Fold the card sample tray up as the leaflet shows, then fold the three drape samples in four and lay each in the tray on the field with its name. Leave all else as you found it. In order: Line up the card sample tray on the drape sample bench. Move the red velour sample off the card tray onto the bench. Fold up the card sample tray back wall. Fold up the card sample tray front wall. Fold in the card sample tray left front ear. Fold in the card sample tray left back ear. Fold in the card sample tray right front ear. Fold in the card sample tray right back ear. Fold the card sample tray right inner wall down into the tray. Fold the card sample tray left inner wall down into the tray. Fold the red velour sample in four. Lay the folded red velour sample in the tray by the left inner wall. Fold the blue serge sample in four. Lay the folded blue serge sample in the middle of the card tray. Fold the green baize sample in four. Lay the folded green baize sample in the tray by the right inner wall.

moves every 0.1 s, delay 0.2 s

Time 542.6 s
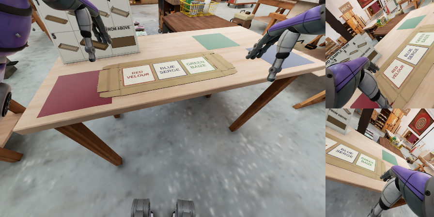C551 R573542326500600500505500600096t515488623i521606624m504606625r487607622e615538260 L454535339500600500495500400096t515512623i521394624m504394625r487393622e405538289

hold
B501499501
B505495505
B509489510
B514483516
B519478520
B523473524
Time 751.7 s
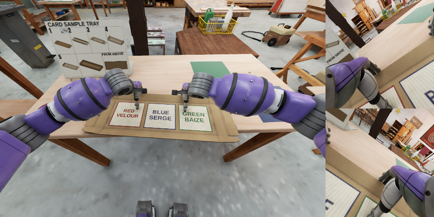C551 R530603348500600505506495600082t516487622i524580628m502589629r483579623e594550284 L470603352501600504493504400084t516511623i525414629m502411628r484416624e407565282

Li499507500m501505501r501508500
Ri499496500
Ri499495500r501496500
Rr502496500 Li500505500
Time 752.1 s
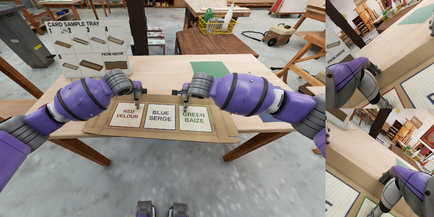C551 R530603348500600505506495600081t516488623i524578628m502590629r483577623e594550284 L471603352501600505493505400080t516510623i525418629m502412630r484421624e407565282

R500507498502501500500t501506502i499495500 L500508497502500500500i500506500
R500506497504501500500m500496501 L500507497504500500500i499507500
R500505497505500499500r501497500 L500506497505500500500
R500505497506500499500 L500506497506500500500
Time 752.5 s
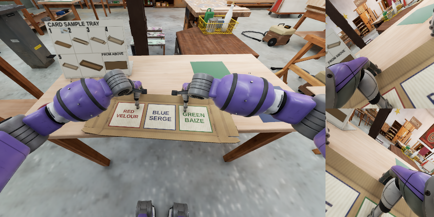C551 R529603348500600507507493600079t515487623i523576628m502587629r485575623e594550283 L470603352501600507493507400077t517510623i526419629m503416630r484421624e406565281

R500505497506500499500t502505501r501497500 L500505497507500500500t501495501
R501505496506500499500 L500505497507500500500
R500505497507500499500 L500506497507500500500
R500505497507500499500 L500506497507500500500
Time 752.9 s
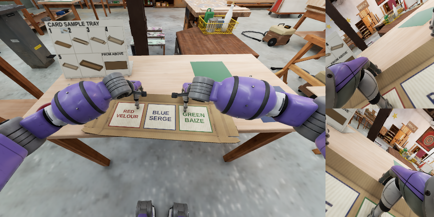C551 R529602348501599512507488599078t515488623i523576628m502586630r485575624e595551283 L470602352501599512493512401077t517510623i525420629m503416630r484422624e405565280

R500506497507500499500 L500506497508500500500
R500506498507500499500 L500506497508499500500
hold
R500508499504501499500
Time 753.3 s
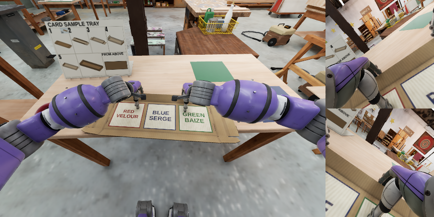C551 R529601347501598518506482598077t515488623i523575628m502586630r486574624e596552281 L471601351502598519493519402075t516509623i525421629m503416630r484423624e404566278

hold
hold
R501507499506500499500i500497500 L499507499506500501500i499505500
R500506498508500499500i499495500r501496500e502505496 L499506498508500500500i499507500
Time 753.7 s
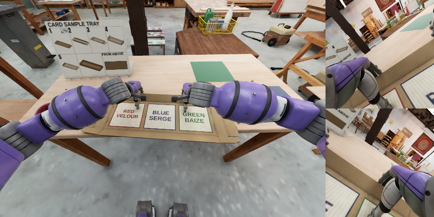C551 R529601347501598519507481598077t515488623i523575628m502586630r486574624e596552281 L471601351502598519493519402075t516509623i525421629m503416630r484422625e404566277

R500505497509500499500e502505496 L500506497510500500500
R500506497509500499500i499494499r501495500 L500506497510500500500i500507500
Li500507499
R500508499505501499500i500495499
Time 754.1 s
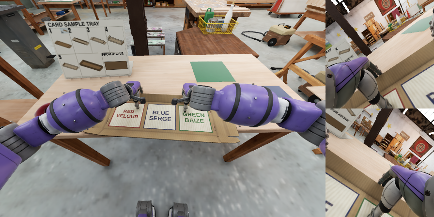C551 R529600347501597525506475597077t515488623i522574628m502586630r486574625e597552281 L471600351503597526493526404075t516509623i525423629m503416630r484422625e403567276

R500508499
hold
Ri499499499m502500498r501498498
Ri499486497m502486498r501487497
Rm500489499
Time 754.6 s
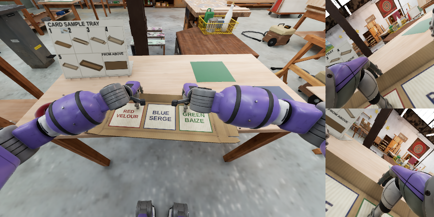C551 R529600347501596527507473596077t515488623i522573628m502586630r486574625e597552280 L471600351503596528493528404074t516509623i525424629m503416630r484422624e402567275

Ri499487498m499491500
Ri499491499m500491500r501490498
Rt502507502m500491500
Rm500490499
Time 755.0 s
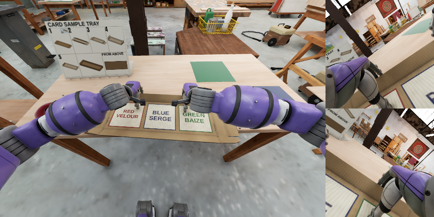C551 R529600347501596528507472596070t515486622i522570627m503574628r486570624e597552280 L471599351503596528493528404074t516509623i525424629m503416630r484423624e402567275

Rm500490498r501492498
hold
hold
Li496505499m501509498r503513497
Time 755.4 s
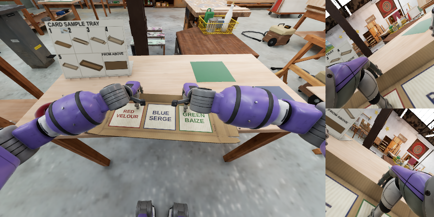C551 R529599347501596529507471596067t515485622i522569628m503566628r487569624e597552280 L471599351503596528493528404074t516509623i525424629m503416630r484423624e402567275

Li496506499m500513498
Lm500511499r503511498
Rm500495498 L500509499m500509499r502510498
R500509498502500499500m500496499 Li499504499m500509499
Li498504499m501509499
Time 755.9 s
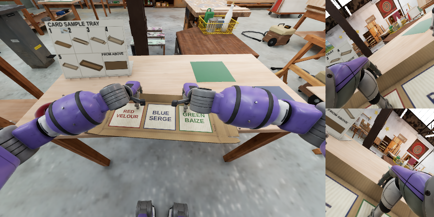C551 R529599347501596529507471596065t515486622i521568627m503564628r487568624e597552280 L470599351503596528492528404067t517510623i522427628m503429628r486426624e402567275

Lm501509499
Lt500495501m501510498r501508499
Rr501494498
Ri499493498m500497499r501493498
